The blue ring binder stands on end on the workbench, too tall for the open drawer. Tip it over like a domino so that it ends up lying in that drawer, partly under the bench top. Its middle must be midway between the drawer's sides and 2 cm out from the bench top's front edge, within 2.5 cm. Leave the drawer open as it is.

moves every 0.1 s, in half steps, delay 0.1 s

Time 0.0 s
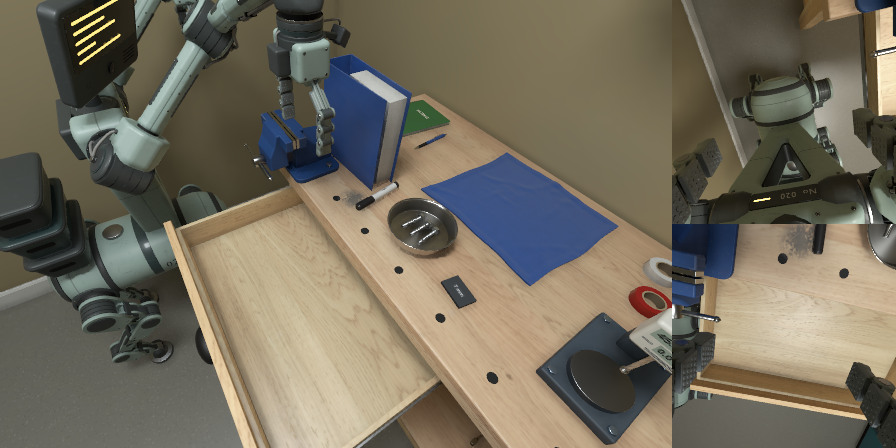C549 R491581371500600500554500416116e440559427 L421581452500600500554500416116e383559518

hold
Re488488497
Re469468492
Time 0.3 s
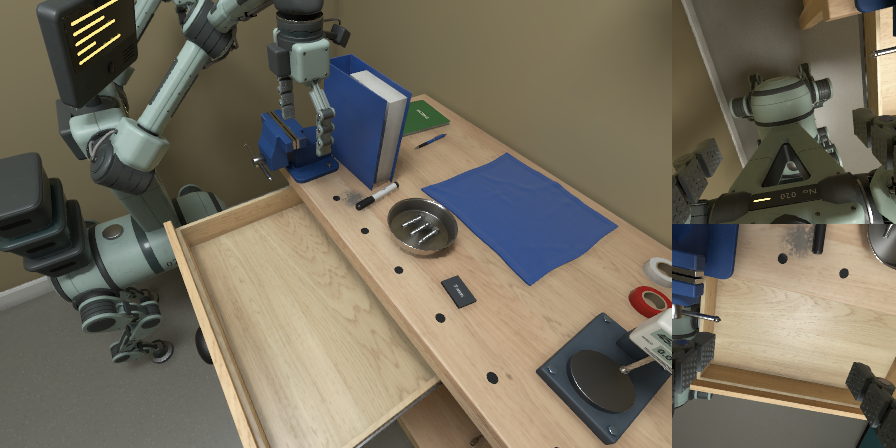C549 R491581371500600500554500416116e440559427 L421581452500600500554500416116e383559518

Re458458486
Re456456480
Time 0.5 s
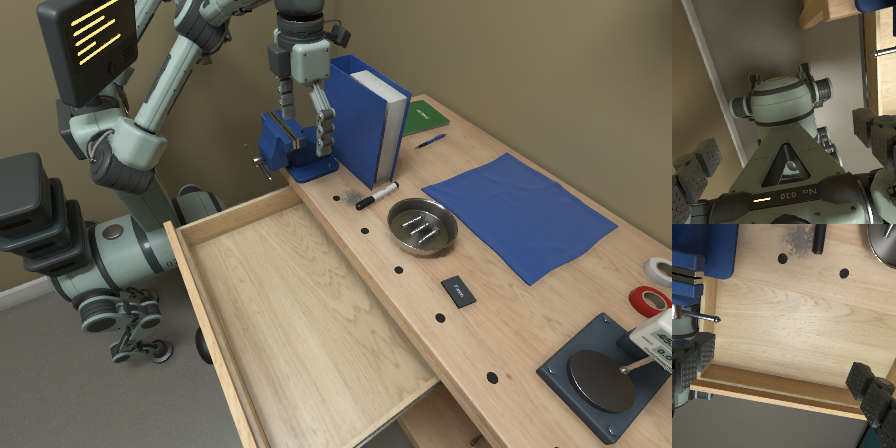C549 R491582371500600500554500416116e437556426 L421581452500600500554500416116e383559518

Re457458479
Re458460475
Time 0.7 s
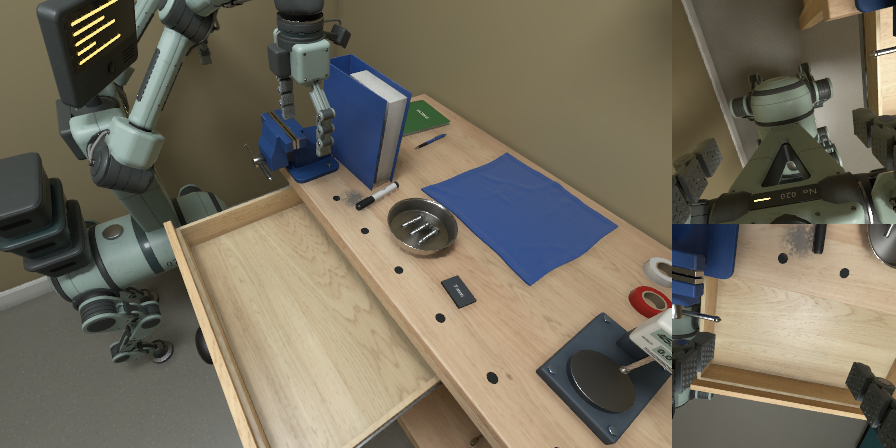C549 R491582371500600500554500416116e433551424 L421581452500600500554500416116e383560518

Re459462469
R501498503500498500500e466468471
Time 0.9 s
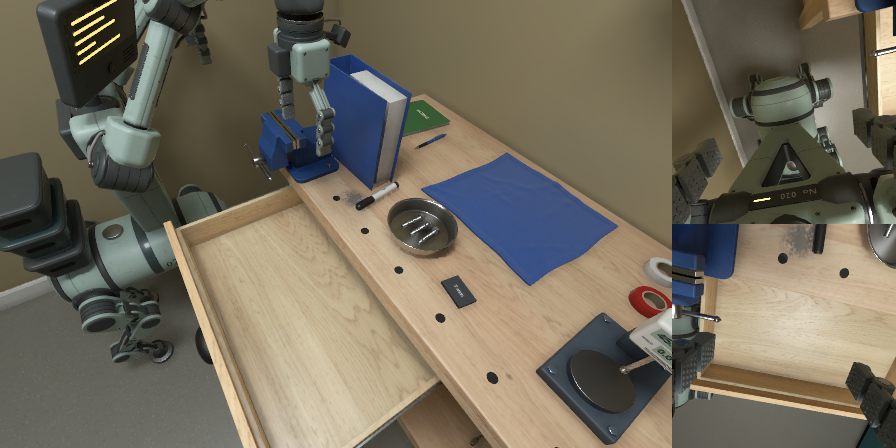C549 R491581371500600500554500416116e428547421 L421581452500600500554500416116e383559518

R505496509500492500500e480480481
R511494515498486499500e488490491
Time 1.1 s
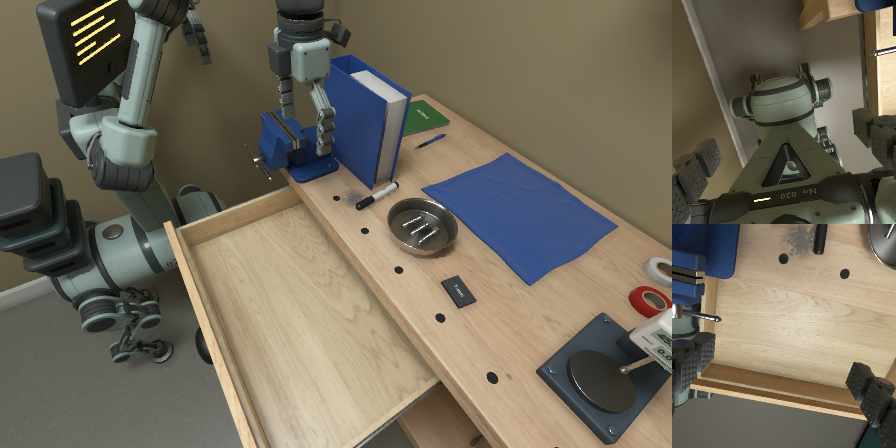C549 R492581371500600500555500416116e424543418 L421581452500600500554500416116e383559518

R514492525498478499500
R518490531496472499500
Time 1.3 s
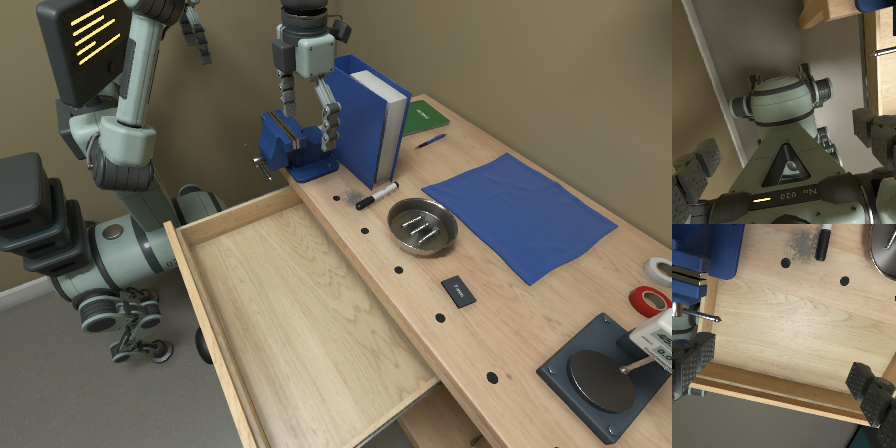C549 R493580373500600499560499420116e423542416 L421581452500600500554500416116e383559518

R522488537496468499500
R525488540496464499500
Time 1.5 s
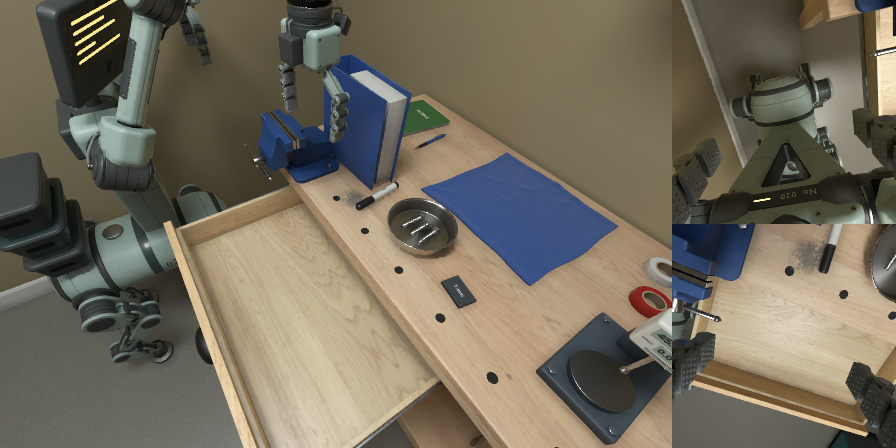C549 R495579377501600497569498428116e423542417 L421581452500600500554500416116e383559518

R525486540496464499500
R525486540496464499500e501500496
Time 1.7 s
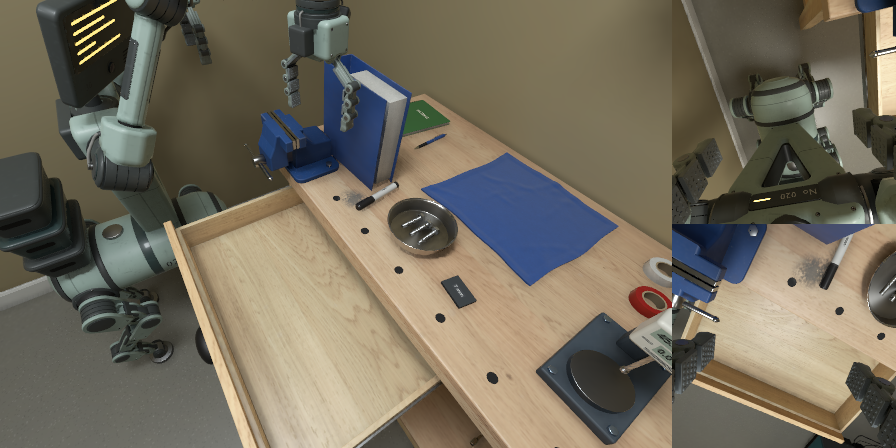C549 R498578381502600496579496439116e423542417 L421581452500600500554500416116e383559518

R525486540499464497500e500498494
R525486540499464497500e504500495
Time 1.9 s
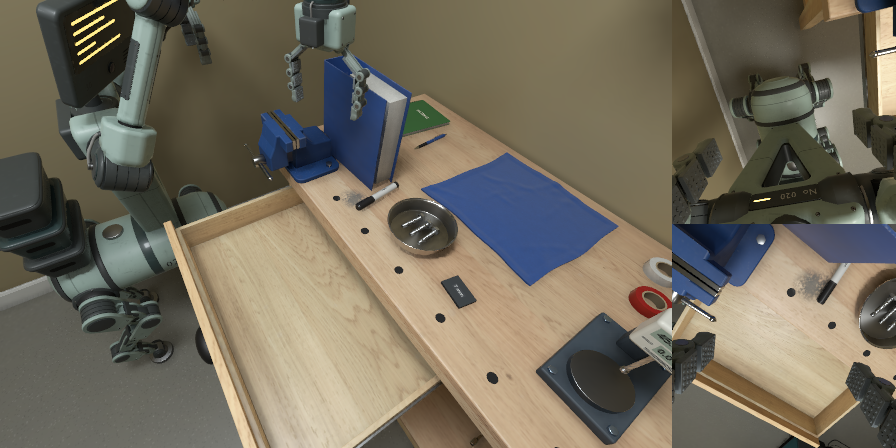C549 R501576386503600495587495450116e424543417 L421581452500600500554500416116e383559518

R525488540497464497500e505502498
R525488540497464497500e505502498
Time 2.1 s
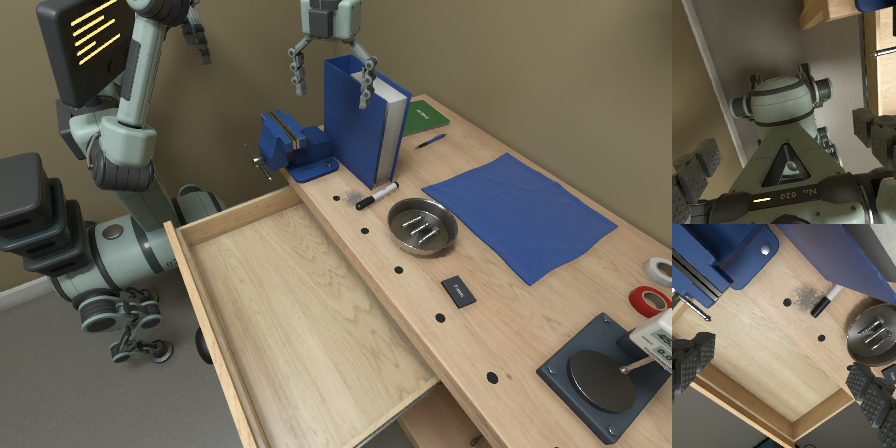C549 R504575391504600494593494463116e424543417 L421581452500600500554500416116e383559518

R523486539497464497500
R523488539499464497500
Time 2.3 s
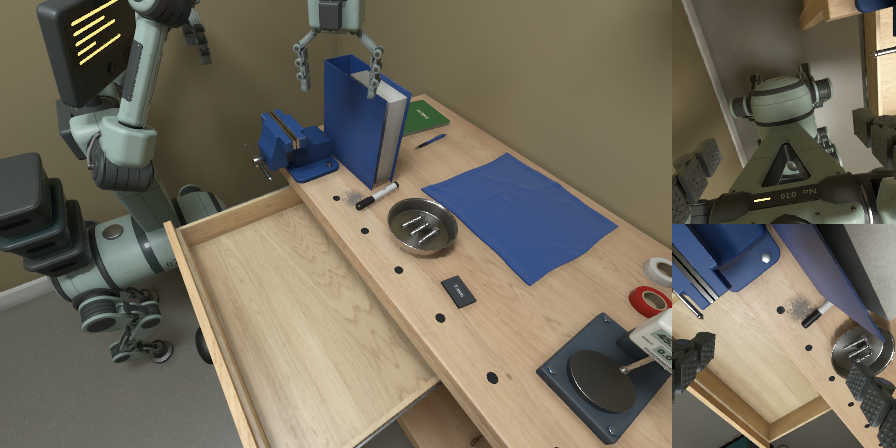C549 R506573395506600493597492477116e425543417 L421581452500600500554500416116e383559518

R525490540500464496500
R527492541500464496500
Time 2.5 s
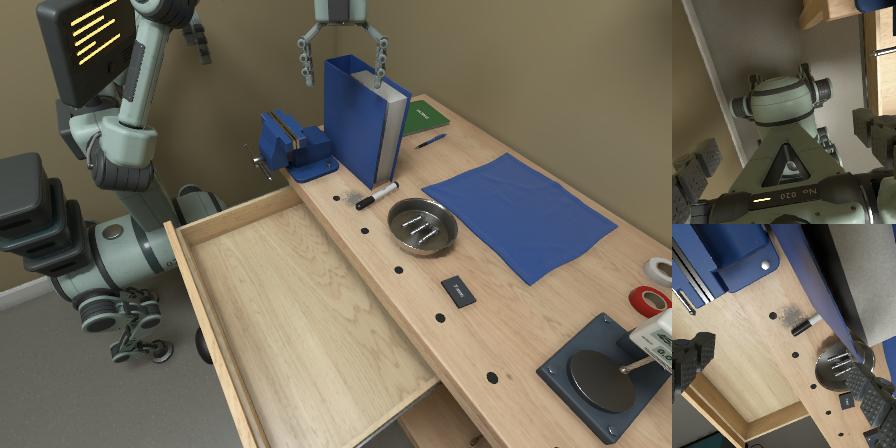C549 R509572400508599494599491491116e426543416 L421581452500600500554500416116e383559518

R525494540500464496500
R525496540500464496500
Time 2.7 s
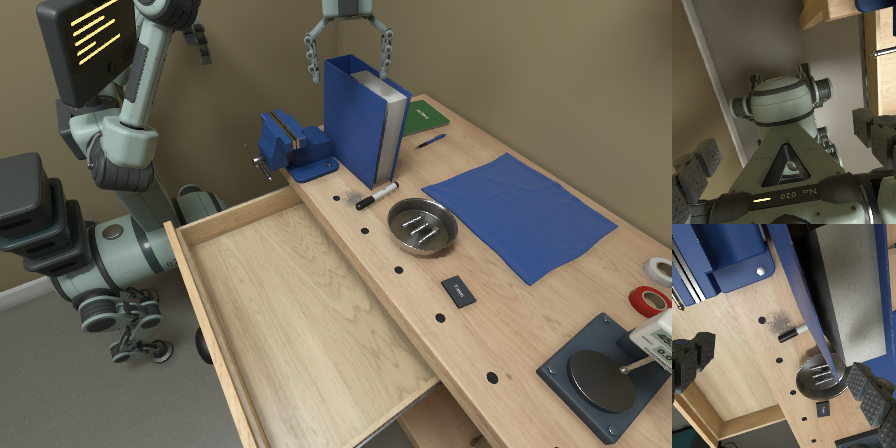C549 R512571404510599495599490505116e428544416 L421581452500600500554500416116e383559518

R525498540498466495500
R525500540498466495500
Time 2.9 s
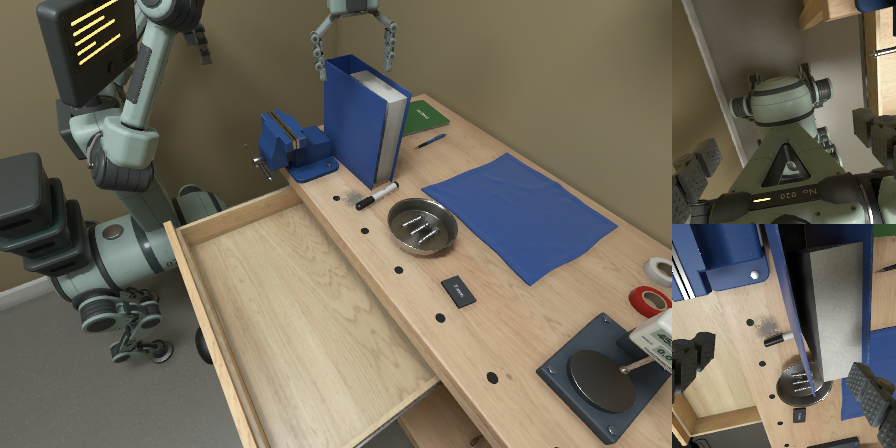C549 R515570409513599496597488519116e429545416 L421581452500600500554500416116e383559518

R525502540500464496500
R524502537501466496500
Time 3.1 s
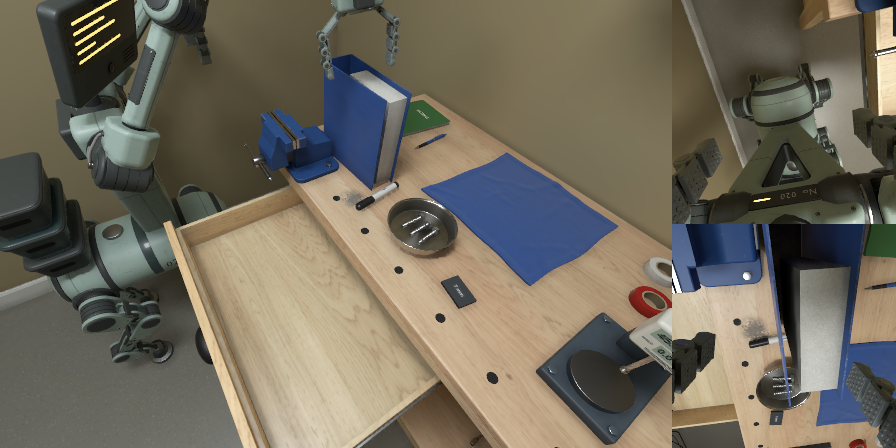C549 R517571413515599496594487532116e431546416 L421581452500600500554500416116e383559518

R521504534501468496500
R519504529501474496500
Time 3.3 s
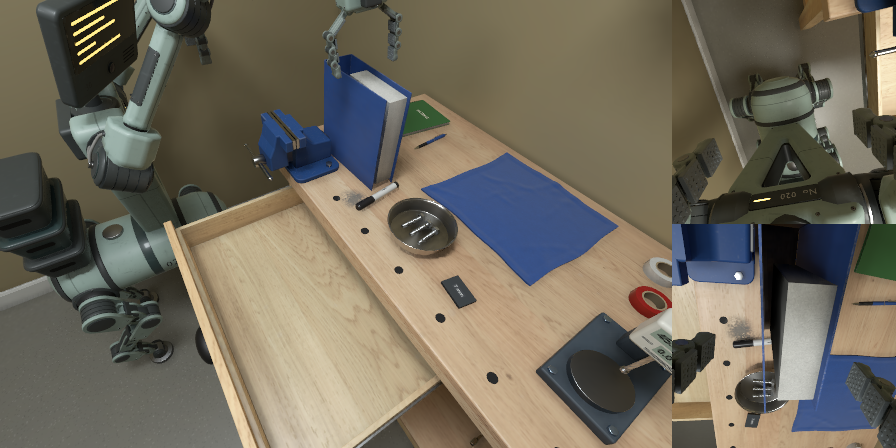C549 R520571417516599499589486544116e433547416 L421581452500600500554500416116e383559518

R513502522501482498500
R507502514501490498500
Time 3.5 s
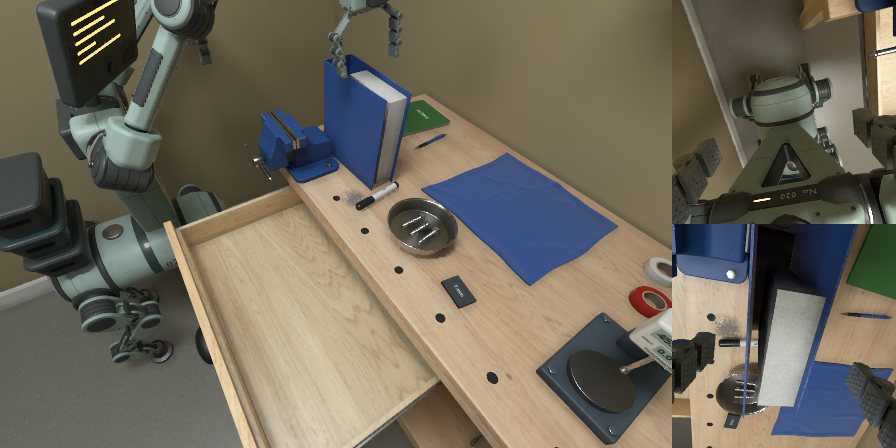C549 R522571420517599500584485552116e434548415 L421581452500600500554500416116e383559518

R502502505501496498500
R500500500
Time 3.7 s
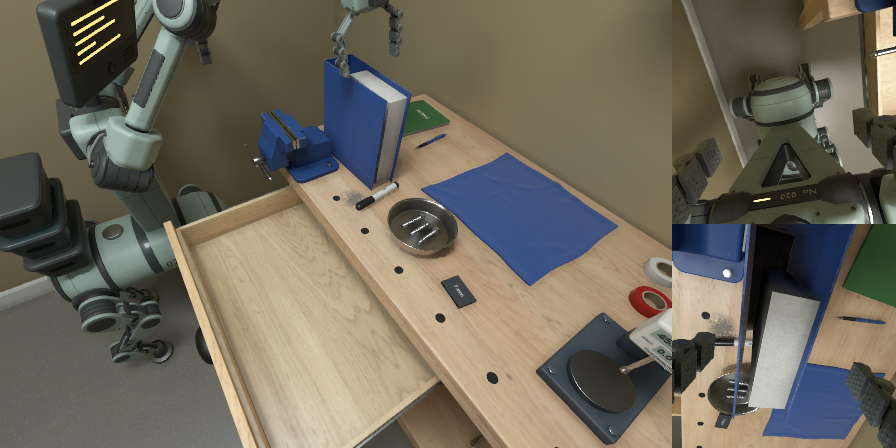C549 R523572421518598501582485555116e435548415 L421581452500600500554500416116e383559518

hold
hold
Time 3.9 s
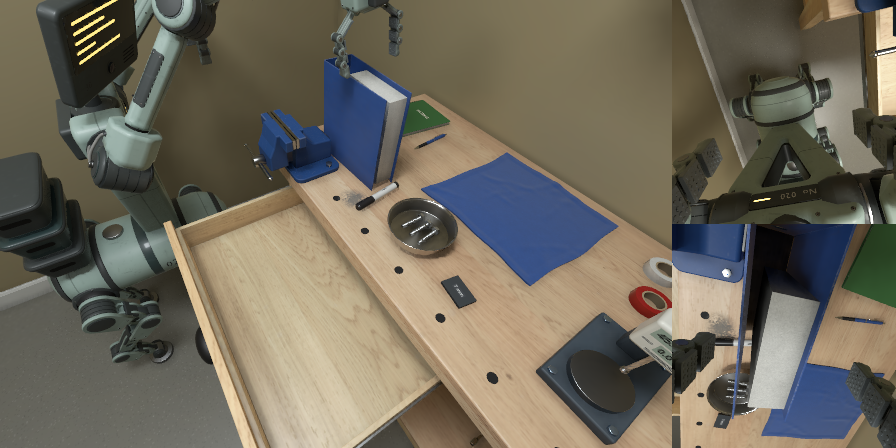C549 R522571421518598501582484555116e435548415 L421581452500600500554500416116e383559518

R500510500499500502486
R498522499496500505500
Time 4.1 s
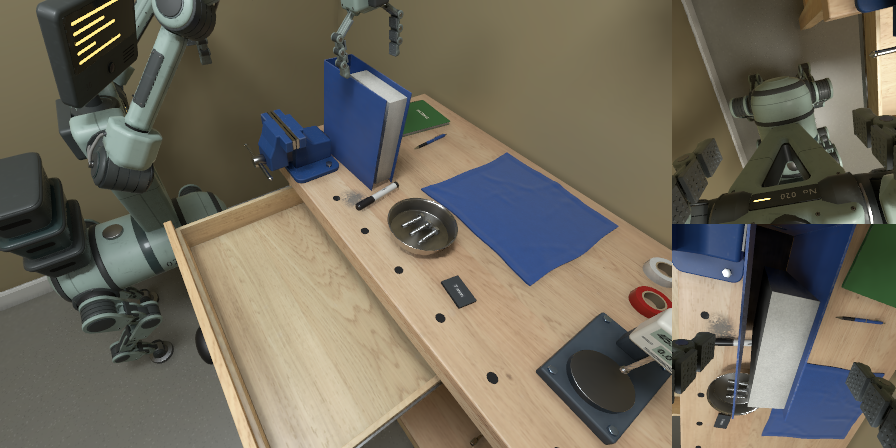C549 R522572421518598501582484555116e435548415 L421581452500600500554500416116e383559518

R499536497494500509500
R499544497494500510500
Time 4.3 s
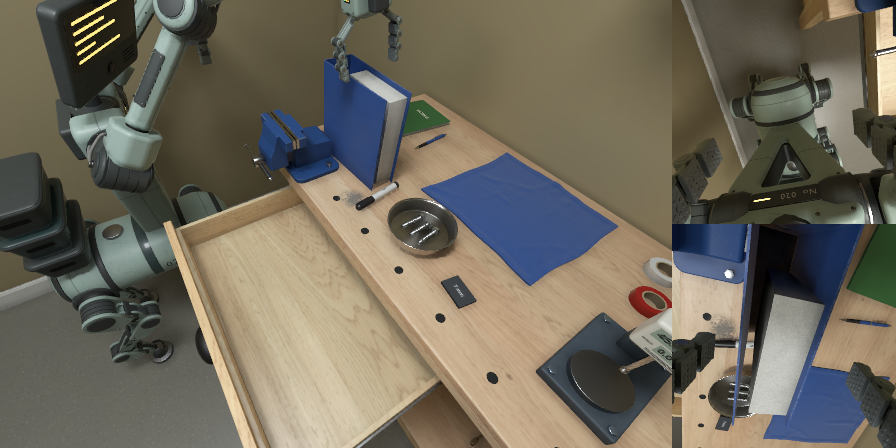C549 R522575421516599499582487555114e435549416 L421581452500600500554500416116e383559518

R500548496493500512500
R500548496491500512500
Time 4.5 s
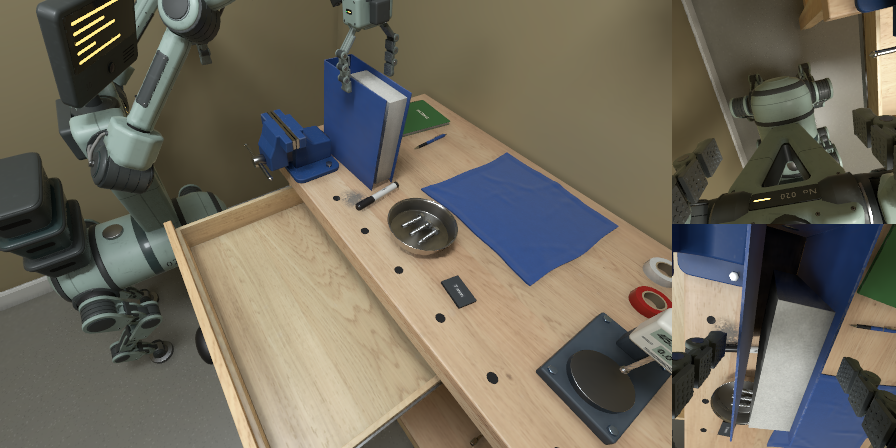C549 R522580421511599497583492556102e436550418 L421581452500600500554500416116e383559518

R500540496494500510500
R498524499
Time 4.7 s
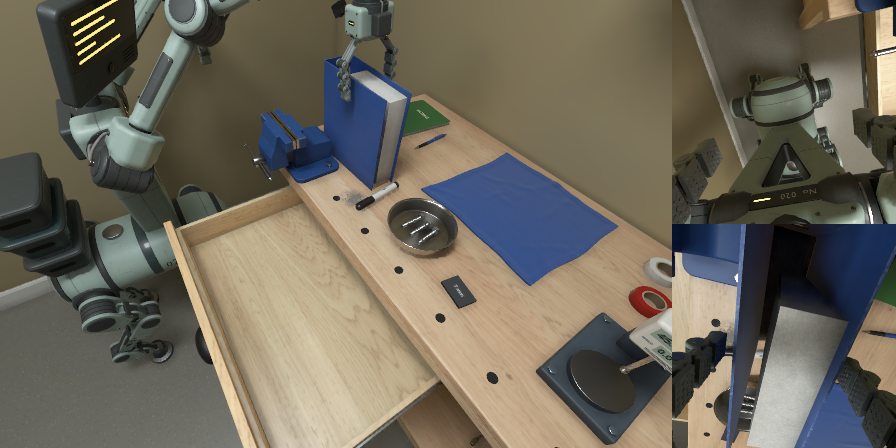C549 R522585420507600494583498556102e437552420 L421581452500600500554500416116e383559518

R498510499499500502500
R498502499
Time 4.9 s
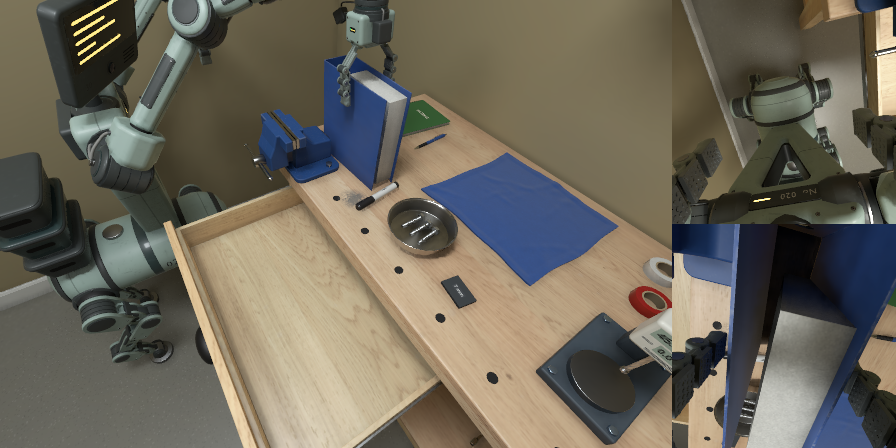C549 R522588420505600493583499556102e438553420 L421581452500600500554500416116e383559518

R500500500499500502460
R500500500500500500460
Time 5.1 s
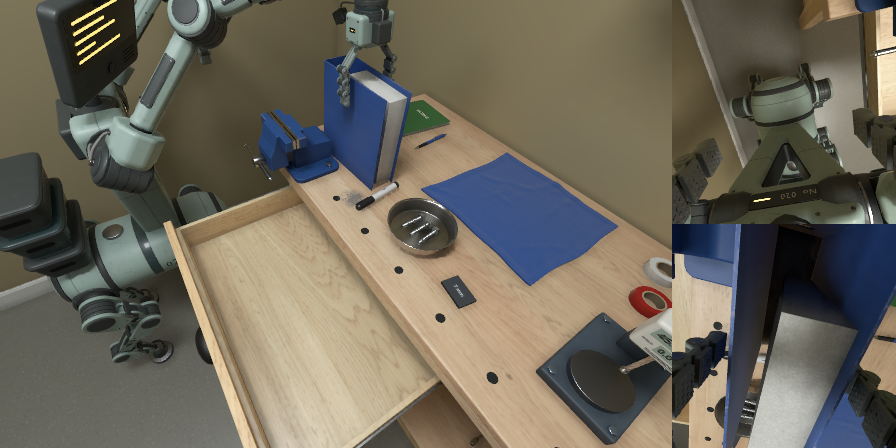C549 R522588420505600493583500556102e438553421 L421581452500600500554500416116e383559518

R500500500500500500460
hold
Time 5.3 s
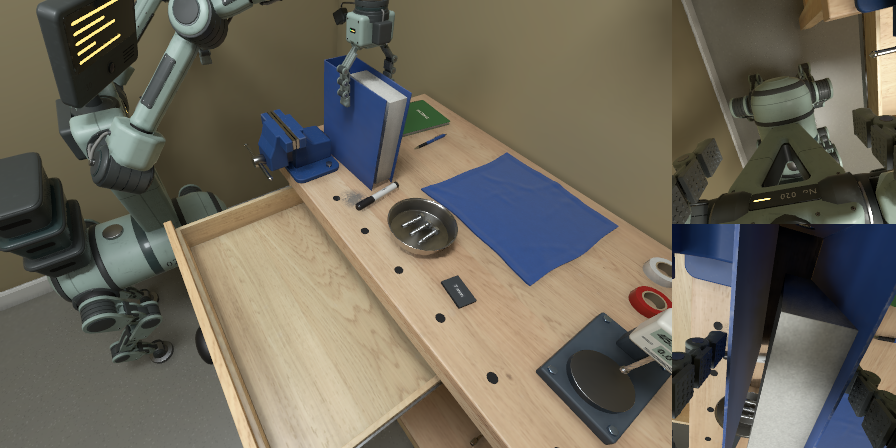C549 R522588420505600493583500556102e438553421 L421581452500600500554500416116e383559518

hold
R502502501500500500460
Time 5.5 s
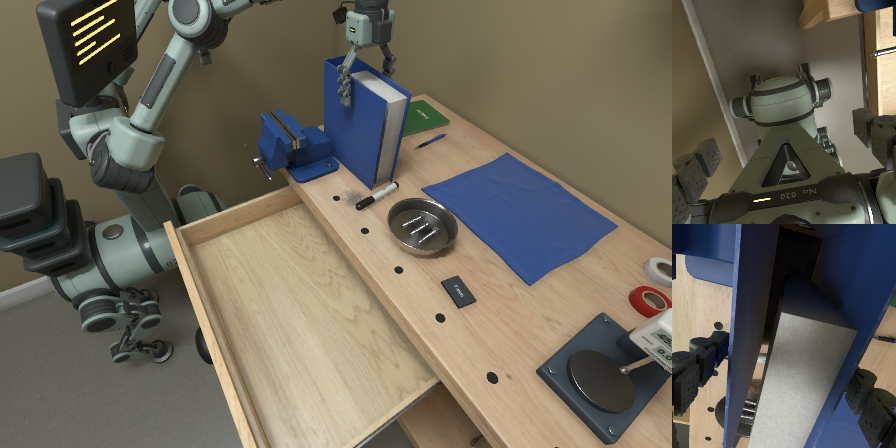C549 R522588420504600493583500556093e438553421 L421581452500600500554500416116e383559518

R500500500500500500460
R500500500500500500460
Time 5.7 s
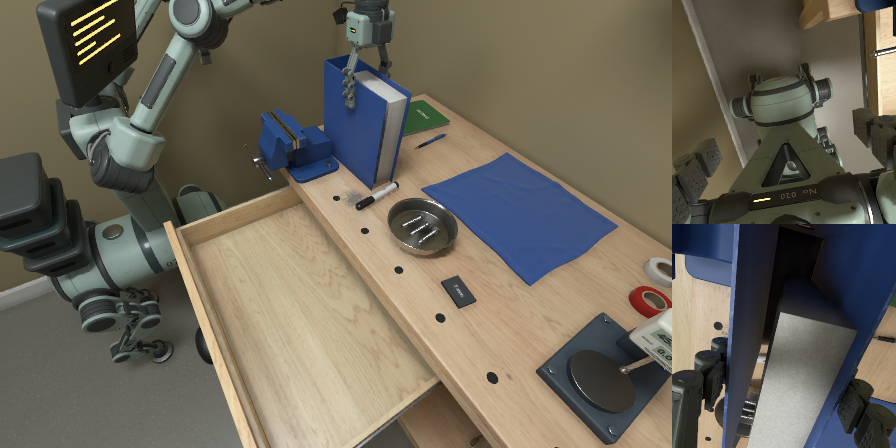C549 R522588420504600493583500556072e438553421 L421581452500600500554500416116e383559518

R500500500500500500490
R500500500500500500490
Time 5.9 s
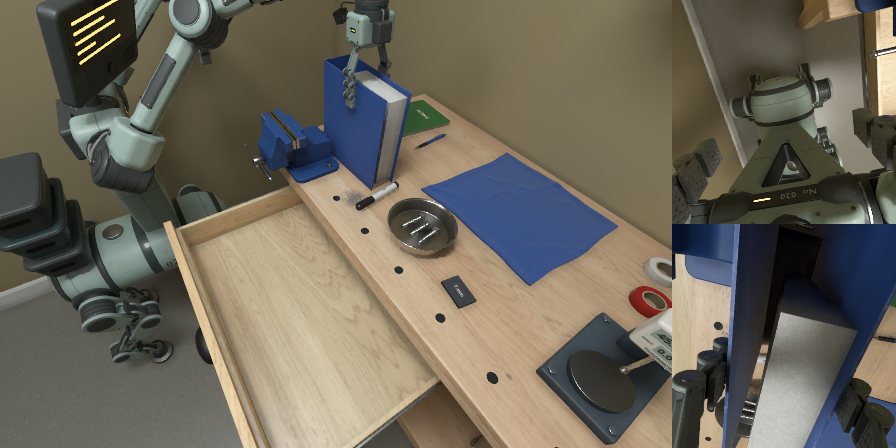C549 R522588420504600493583500556071e438553421 L421581452500600500554500416116e383559518

R500500500500500500490
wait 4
R499486497501500496500
R493468495502500494500e488484487
R486438492506500491500e481474477
